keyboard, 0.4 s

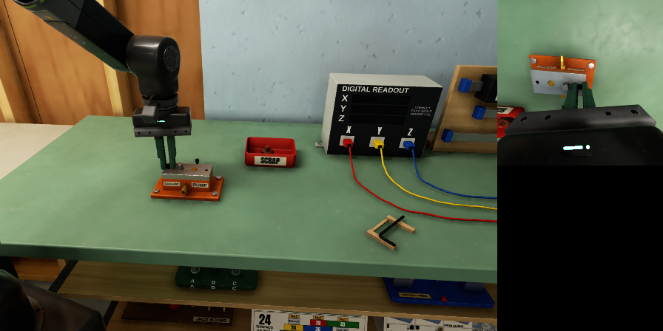R -170 349 625, 0 100 0, -99 0 -12, 8. Camera 415, 1 49 87, 100 -2 0

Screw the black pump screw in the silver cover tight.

> z15
